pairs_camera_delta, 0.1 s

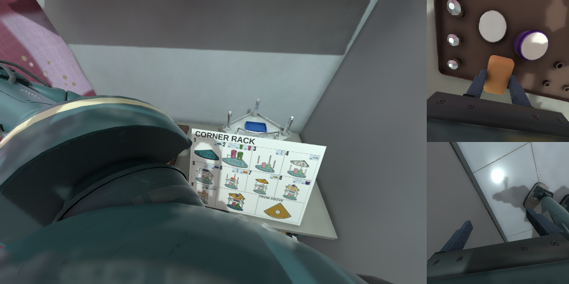R 236 925 416, 3 71 71, -94 -22 26, 110. L -239 78 657, 0 69 72, 11 -71 69, 46. Base. Head 52 46. Camera 1385, 0 -70 -72

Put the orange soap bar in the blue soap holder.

R: position x=+0 y=+0 z=+0 | L: position x=+1 y=-37 z=-23 rotation rx=+0.2 ry=+0.0 rz=+0.0 grip=-4 | base forward=+0 left=+0 turn_left=+0.0
